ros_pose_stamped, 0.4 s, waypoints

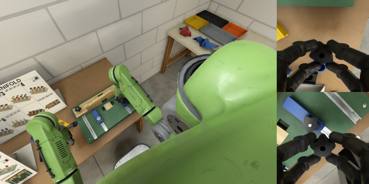R 402 -184 140, -1 0 -100, -73 -68 0, 18, tips 18 -17 145, 18 17 145, -18 11 145, -18 -12 144. L 402 195 115, 0 13 -99, -100 1 0, 11, tips 19 12 145, 18 -14 146, -18 -10 145, -18 12 146. Base. Camera 86 -44 818, 40 -31 -87, -61 -79 0
right_pose: {position: {x: 0.4018, y: -0.1837, z: 0.1400}, orientation: {x: -0.917, y: 0.400, z: 0.003, w: 0.001}}
right_gripper: {position: 0.0178}
right_thumb: {thumb_x: 0.0184, thumb_y: -0.0167, thumb_z: 0.1455}
right_index: {index_x: 0.0184, index_y: 0.0172, index_z: 0.1451}
right_middle: {middle_x: -0.0184, middle_y: 0.0113, middle_z: 0.1446}
right_ring: {ring_x: -0.0184, ring_y: -0.0116, ring_z: 0.1444}
left_pose: {position: {x: 0.4020, y: 0.1947, z: 0.1150}, orientation: {x: -0.702, y: 0.709, z: 0.045, w: 0.044}}
left_gripper: {position: 0.0108}
left_thumb: {thumb_x: 0.0187, thumb_y: 0.0124, thumb_z: 0.1454}
left_index: {index_x: 0.0184, index_y: -0.0144, index_z: 0.1456}
left_middle: {middle_x: -0.0184, middle_y: -0.0097, middle_z: 0.1451}
left_ring: {ring_x: -0.0184, ring_y: 0.0124, ring_z: 0.1459}
base: {forward: 0.0000, left: 0.0000, turn_left: 0.000}

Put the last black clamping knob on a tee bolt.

right_pose: {position: {x: 0.4010, y: -0.1832, z: 0.1405}, orientation: {x: -0.917, y: 0.400, z: 0.003, w: 0.000}}
right_gripper: {position: 0.0029}
right_thumb: {thumb_x: 0.0178, thumb_y: -0.0070, thumb_z: 0.1415}
right_index: {index_x: 0.0194, index_y: 0.0037, index_z: 0.1398}
right_middle: {middle_x: -0.0174, middle_y: 0.0089, middle_z: 0.1438}
right_ring: {ring_x: -0.0174, ring_y: -0.0093, ring_z: 0.1435}
left_pose: {position: {x: 0.4012, y: 0.1951, z: 0.1153}, orientation: {x: -0.703, y: 0.709, z: 0.044, w: 0.043}}
left_gripper: {position: 0.0000}
left_thumb: {thumb_x: 0.0182, thumb_y: 0.0067, thumb_z: 0.1433}
left_index: {index_x: 0.0184, index_y: 0.0006, index_z: 0.1385}
left_middle: {middle_x: -0.0174, middle_y: -0.0066, middle_z: 0.1441}
left_ring: {ring_x: -0.0164, ring_y: 0.0034, ring_z: 0.1419}
base: {forward: 0.0074, left: -0.0648, turn_left: 0.000}
